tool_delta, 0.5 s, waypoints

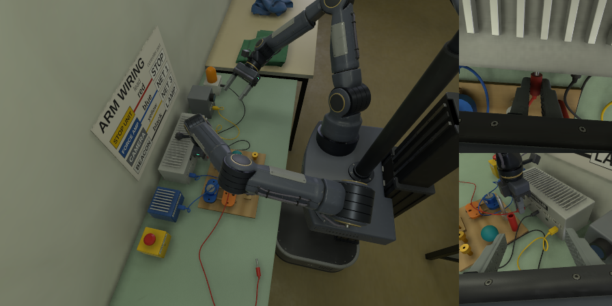R -48 779 785, -63 45 -63, -70 0 71, 80. L -184 937 566, 0 100 0, 23 0 97, 14. Base. Camera 982, -7 85 52, 100 8 0

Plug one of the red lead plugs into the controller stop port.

R500500500 L508501500500500500486 B500500500
